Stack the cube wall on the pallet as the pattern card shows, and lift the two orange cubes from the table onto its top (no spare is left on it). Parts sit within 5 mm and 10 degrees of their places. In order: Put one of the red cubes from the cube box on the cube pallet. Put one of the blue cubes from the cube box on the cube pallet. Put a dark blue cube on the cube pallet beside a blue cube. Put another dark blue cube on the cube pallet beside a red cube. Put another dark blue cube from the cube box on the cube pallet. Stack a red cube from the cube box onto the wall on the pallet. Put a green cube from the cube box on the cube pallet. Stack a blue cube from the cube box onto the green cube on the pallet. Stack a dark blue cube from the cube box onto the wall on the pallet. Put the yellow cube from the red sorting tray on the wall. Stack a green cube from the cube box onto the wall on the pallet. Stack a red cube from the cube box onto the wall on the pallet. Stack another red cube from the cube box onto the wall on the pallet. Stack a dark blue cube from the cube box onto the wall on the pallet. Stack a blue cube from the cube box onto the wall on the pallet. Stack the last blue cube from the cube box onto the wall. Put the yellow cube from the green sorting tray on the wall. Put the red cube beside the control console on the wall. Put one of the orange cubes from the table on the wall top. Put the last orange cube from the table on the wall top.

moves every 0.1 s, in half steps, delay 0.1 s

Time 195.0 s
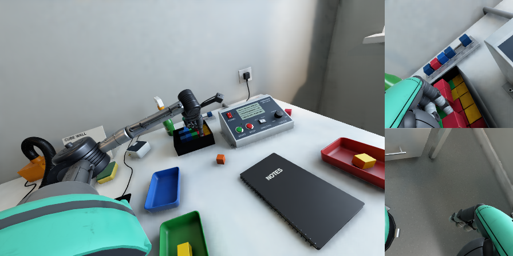C529 R562651165476594477567533566096t515488623i521606624m504606625r487607622l472604602e573524118 L488579377499600508518508402013t515474625i516434625m506457574r490460566l478461560e413541317 E548515

Lt500497499i500501500
Lt500494498i500506498m500500498r500500498l501500498
Lt501491497i502513496m500500497r500500497l501500497
Lt501489497i502513496m500500497
Lt501488497m500500497r500500497l501500497
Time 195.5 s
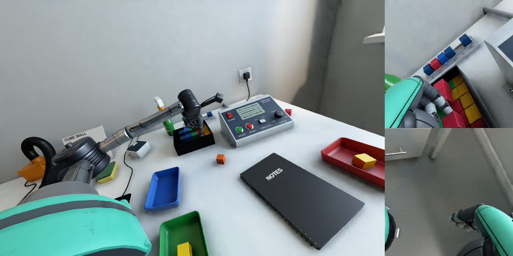C529 R562651165476594477567533566096t515488623i521606624m504606625r487607622l472604602e573524118 L488579377499600508518508402011t515472624i516435625m506456572r490460564l479461557e413541317 E548515

L500496500m500500497r500500497
L500488500i501511497m500500497l501500498
L500476500m500500497r500500497l500500498
L500466500e504490502
L496462510m500500497r500499497l500500498
